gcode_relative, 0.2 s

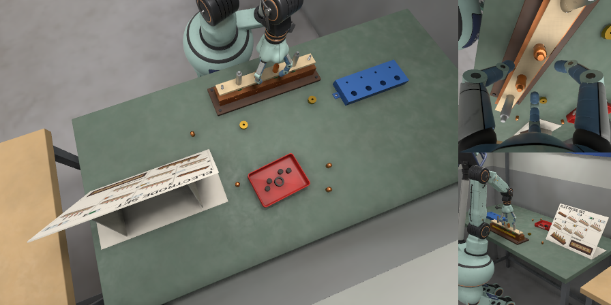R 249 119 104, 0 1 -100, 98 17 1, 74, tips 0 -45 147, 39 23 146, -39 22 147. Base. Camera 717 -91 760, -30 4 -95, 19 98 -2

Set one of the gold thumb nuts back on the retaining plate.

G91 G1 X9.8 Y-7.9 Z23.6 A0.0 B-0.1 C3.6 S54.1
M100 (thumb) 0.0 12.2 0.1
M100 (index) -9.9 -6.0 -0.1
M100 (middle) 11.1 -6.1 0.7
